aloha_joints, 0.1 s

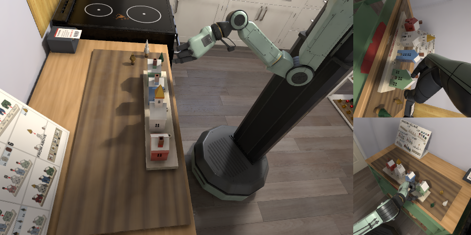R joints 48 -10 127 32 -69 -94, 464 -278 168, 40 -62 -68, 85 53 1, 26, tips 19 25 148, 19 88 150, 8 52 89, -13 49 79. Torso joints 755. Base. Camera 915 322 695, -41 -47 -78, -86 49 15
[0.831, -0.167, 2.221, 0.561, -1.203, -1.643, 0.23, 0.019, 0.025, 0.148, 0.019, 0.088, 0.150, 0.008, 0.052, 0.089, -0.013, 0.049, 0.079, 0.755, 0.000, 0.000, 0.000]

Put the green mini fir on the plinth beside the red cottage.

[0.991, -0.096, 2.112, 0.752, -1.300, -1.882, 0.23, 0.019, 0.025, 0.148, 0.019, 0.088, 0.150, 0.008, 0.052, 0.089, -0.013, 0.049, 0.079, 0.755, 0.000, 0.000, 0.000]
